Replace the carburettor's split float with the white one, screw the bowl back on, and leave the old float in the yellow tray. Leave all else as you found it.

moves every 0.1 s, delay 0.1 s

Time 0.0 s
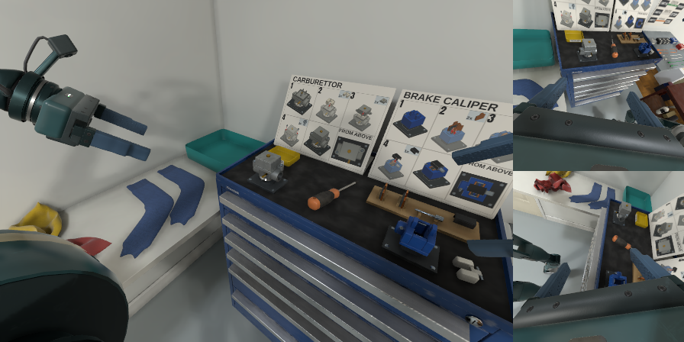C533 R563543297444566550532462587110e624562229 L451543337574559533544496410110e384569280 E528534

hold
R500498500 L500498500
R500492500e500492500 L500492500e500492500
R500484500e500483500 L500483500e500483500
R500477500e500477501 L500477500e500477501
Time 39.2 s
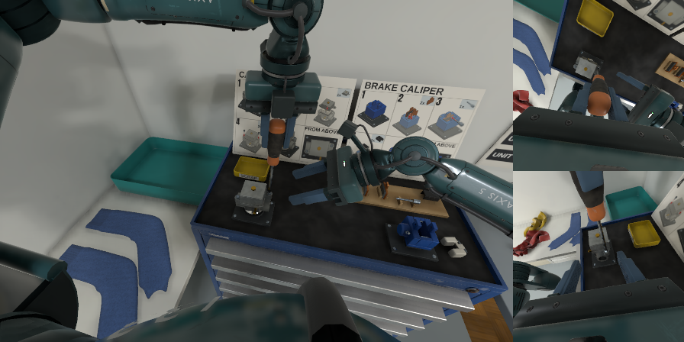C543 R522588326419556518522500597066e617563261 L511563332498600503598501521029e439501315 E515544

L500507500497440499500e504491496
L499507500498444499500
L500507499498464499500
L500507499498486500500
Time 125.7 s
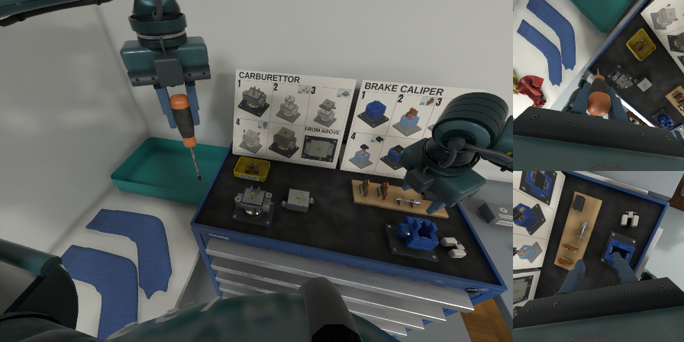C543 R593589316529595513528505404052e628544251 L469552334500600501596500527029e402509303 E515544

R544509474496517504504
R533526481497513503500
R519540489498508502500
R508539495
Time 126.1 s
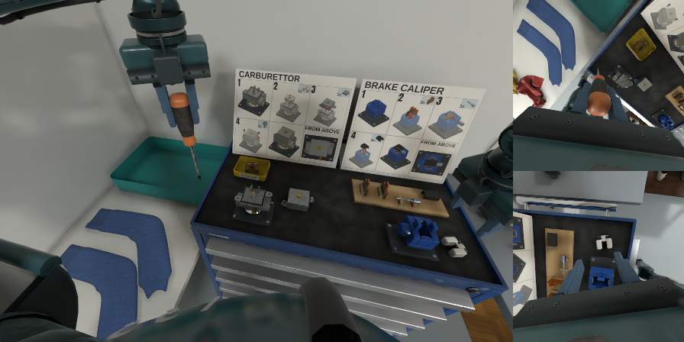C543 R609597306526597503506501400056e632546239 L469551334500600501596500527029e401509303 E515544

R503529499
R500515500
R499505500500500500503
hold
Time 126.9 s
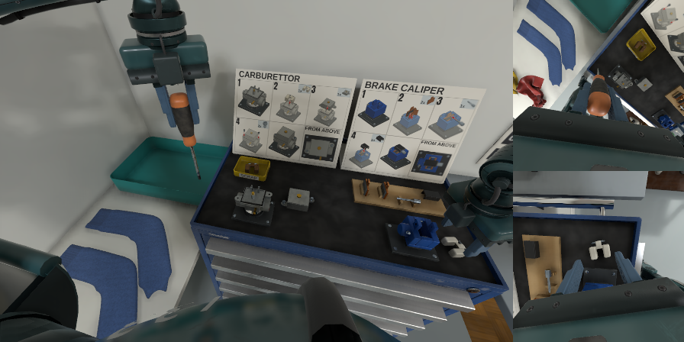C543 R610607305525597501504500400054e632549239 L469551334500600501596500527029e402509303 E515544

hold
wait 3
R505509499500502499500
R510517498499504499500
R508519498499503500500
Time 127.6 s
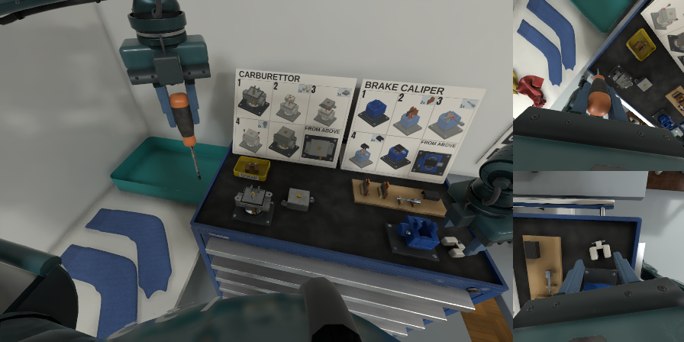C543 R612609305526596501503500400054e632550238 L469551334500600501596500527029e402509303 E515544

R504517499
R501510500
hold
hold
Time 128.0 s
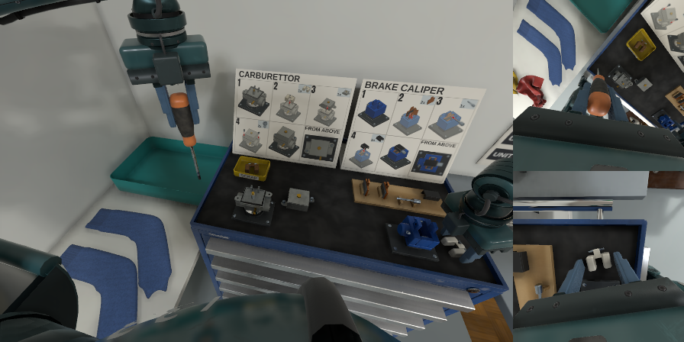C543 R613615305526597500501499400054e631551238 L469551334500600501596500527029e402509303 E515544

R500500500500500500482
hold
hold
hold
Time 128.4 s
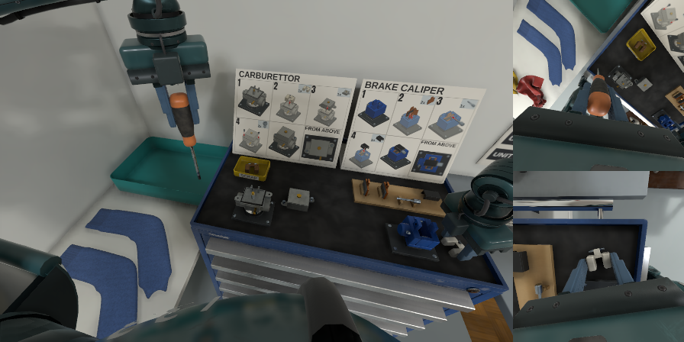C543 R613615305526597500501499400042e631551238 L469551334500600501596500527029e402509303 E515544

hold
hold
R500485500
R500470500e503487497
R500456500
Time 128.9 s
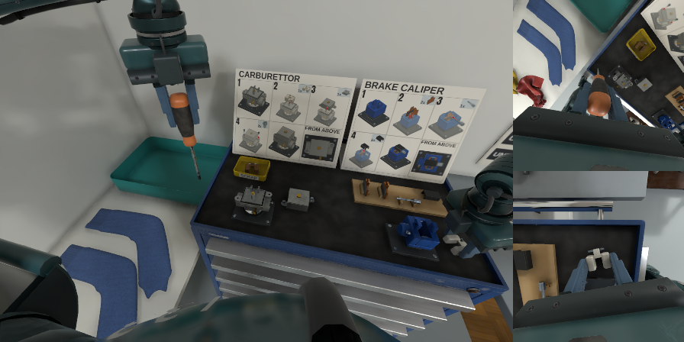C543 R613609305526597500501500400041e632549238 L469552334500600501596500527029e402509303 E515544

R496451500500499500500
R482456503500495500500
R467468507500490499500
R454483511499487499500
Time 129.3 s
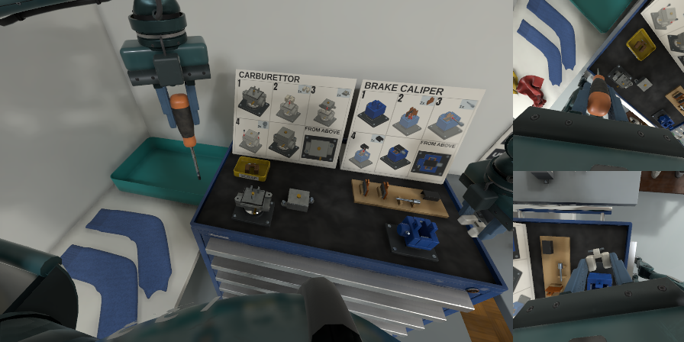C543 R606591306526596503508500400041e631544242 L469552334500600501596500527029e401509303 E515544

R448496512499485500500
R446501512500484500500e484500535
R446502512500484500500e482496535
R446501512500484501500e477492537
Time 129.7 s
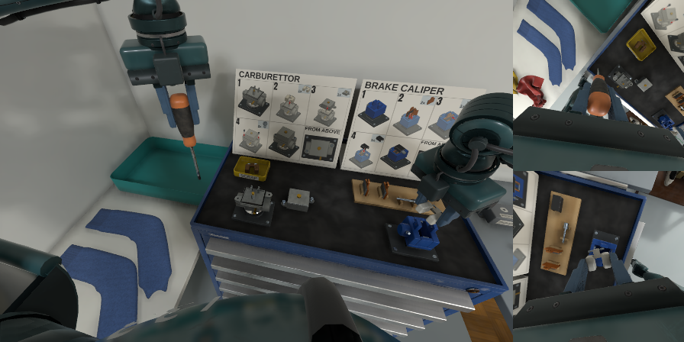C543 R583590312526596508531499405041e624544257 L469552334500600501596500527029e402509303 E515544

R446502512500484501500e475494536
R446502512500484500500e472492536
R446502512500484500500e469488535
R446501512500484500500
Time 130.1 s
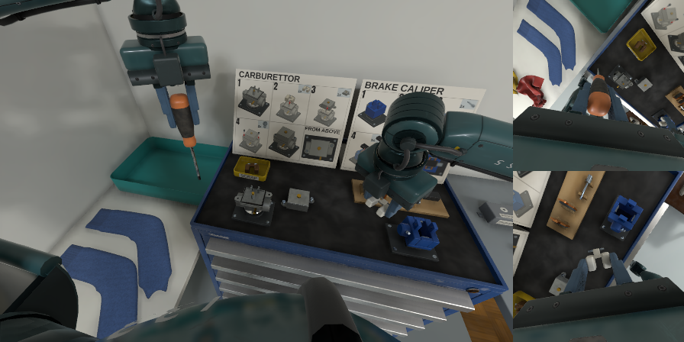C543 R560591317523596513553499415041e612540273 L469552334500600501596500527029e402509303 E515544

R446501512500484501500
R445501512500484501500
R445501512500484500500
R445501512500483500500
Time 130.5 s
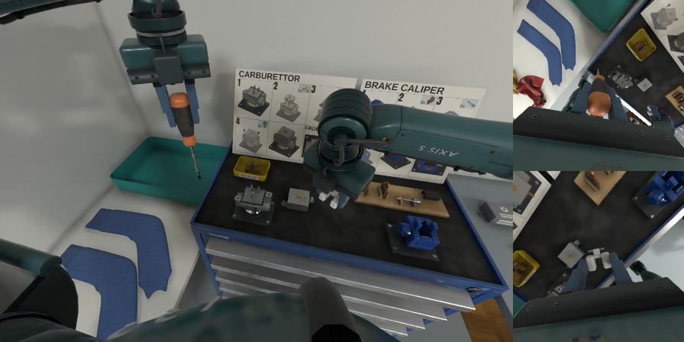C543 R536591323519597518572499430041e595539286 L469551334500600501596500527029e402509303 E515544

R445501512501482501500
R445501512501479501500
R446501512500475500500
R449503511500474500500
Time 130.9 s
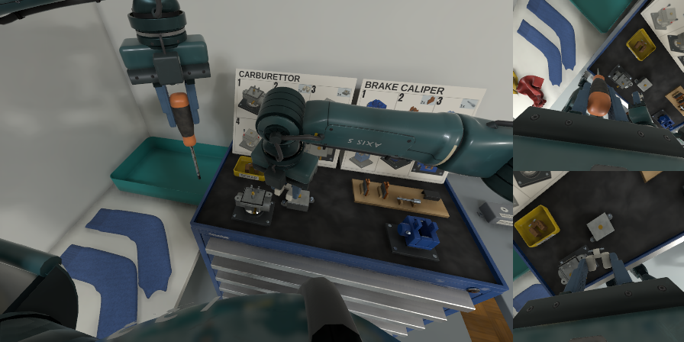C543 R512591328513597523590499456041e577539293 L469551334500600501596500527029e402509303 E515544

R456506510500476500500
R473512506501485501500
R490516502
R499512500
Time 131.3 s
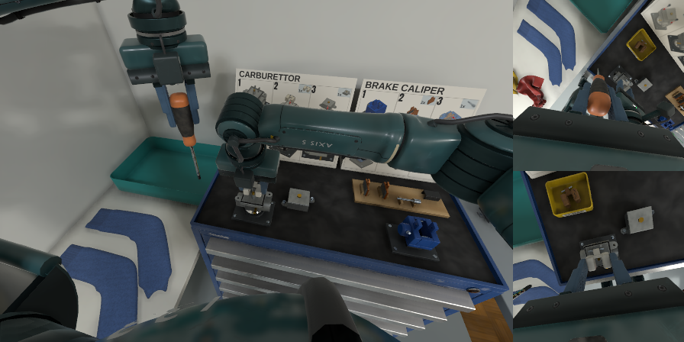C543 R500596331507596525597499478041e568541295 L469551334500600501596500527029e402509303 E515544

R501504500500500500500
hold
hold
hold
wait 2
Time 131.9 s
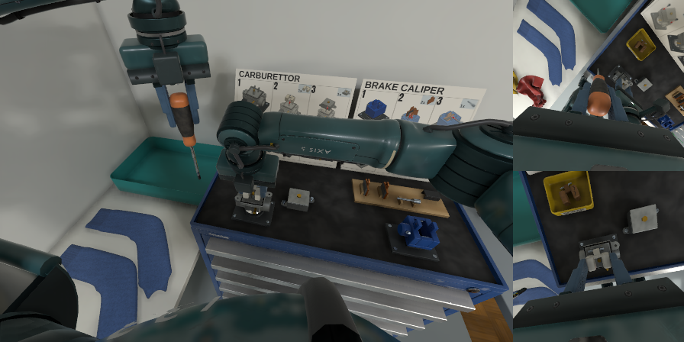C543 R500597331507596525597499478041e568542295 L469551334500600501596500527029e402509303 E515544

hold
R501503500
R501505500
R501506501
R500506501
R500506500
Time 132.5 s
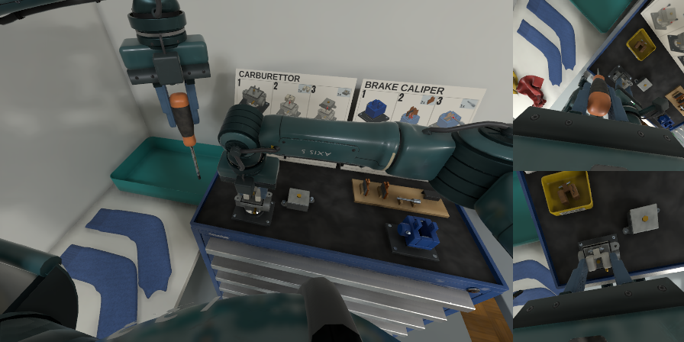C543 R500599331507597525597499478041e568543294 L469551334500600501596500527029e402509303 E515544

R500504500
R500500500
hold
hold
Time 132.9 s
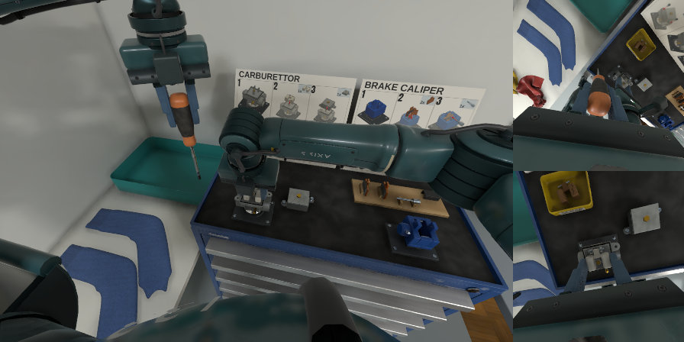C543 R500599331506596525597499477041e568543294 L469551334500600501596500527029e402509303 E515544

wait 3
R500500500500500500514
R500500500500500500513
hold
hold
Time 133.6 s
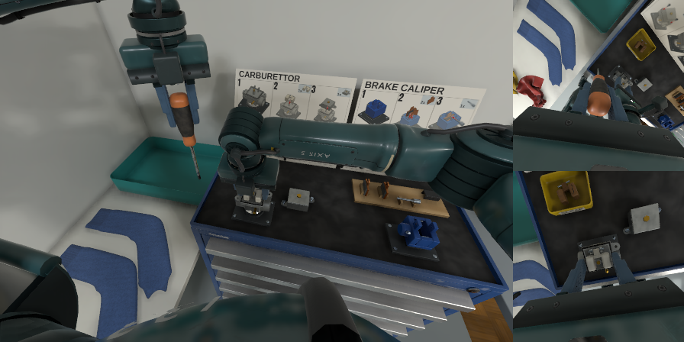C543 R500599331506596525597499478054e568543294 L469551334500600501596500527029e402509303 E515544

hold
hold
R501487500
R502476500501497501500
R509479503504487503500
